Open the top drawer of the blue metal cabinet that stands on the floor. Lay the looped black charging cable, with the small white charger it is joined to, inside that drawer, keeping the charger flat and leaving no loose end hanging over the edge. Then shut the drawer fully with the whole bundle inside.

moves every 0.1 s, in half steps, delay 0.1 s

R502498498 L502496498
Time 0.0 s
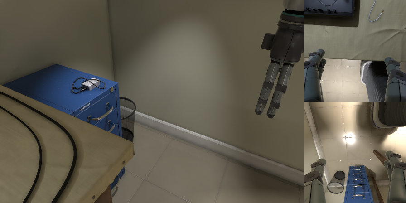C533 R570559352499600500451500413126t500425646i512574647m488574647e654541333 L417555203500600499549501587126t500575645i512426647m488426647e467481124

R500502498 L502494498
R500512500e495508505 L502492498e498514502
R500522500e494520503 Le496530499
R500530500e492532501 Le494544497
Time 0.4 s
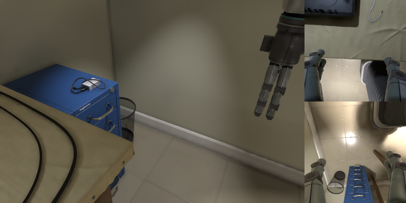C533 R570561352499600500451500413126t500425646i512574647m488574647e654541332 L417554203500600499549501587126t500575645i512426647m488426647e467481123

R500528500500500500500e492532499 L500496500e496544497
R504524499e494528497 Le496540499
R504516497e494522497 L502498498e494532503
hold
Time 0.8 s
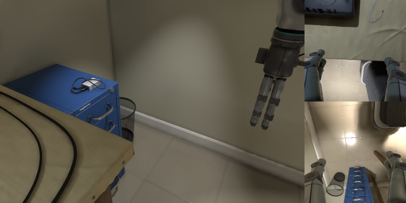C533 R570567352500600500451500413126t500425646i512574647m488574647e653548331 L417555203500600500549500587126t500575645i512426647m488426647e466491122

hold
hold
hold
R502498500
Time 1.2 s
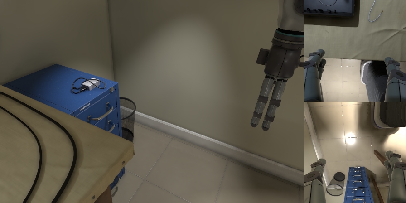C533 R570567351499600500451500413126t500425646i512574647m488574647e653550330 L417555203500600499549501587126t500575645i512426647m488426647e466493122

Rt500501500i500499500m500499500
R496500503502498502500t500506500i500494500m500494500
R485506506506494503500t500512500i500488500m500488500e499482510
R472512512508488503500t500511500i500489500m500489500e498468518 L502498498
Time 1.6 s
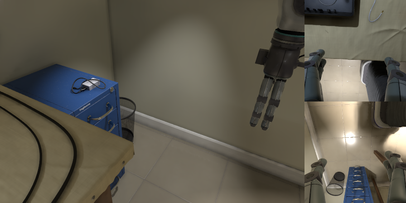C533 R569567352499600501452500412124t500429646i512570647m488570647e653550330 L417555203500600499549501587126t500575645i512426647m488426647e466493122

R463516519512484504500t500510499i500489499m500489499e488468527
R452520526514480504500t500507500i500489500m500489500
R443524531518476504500t500506500i500489500m500489500
R439524532517472506500t500505500i500488500m500488500
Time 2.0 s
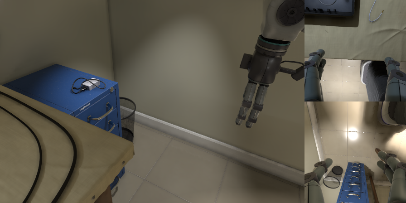C533 R560572357496600509463507407097t500441646i512555647m488555647e651545334 L417555203500600499549501587126t500575645i512426647m488426647e466493122

R441524533519472507500t500506500i500489500m500489500
R439526532519474507500t500507500i500489500m500489500
R437526534519474507500t500508500i500488500m500488500
R437526534517472506500t500509500i500488500m500488500
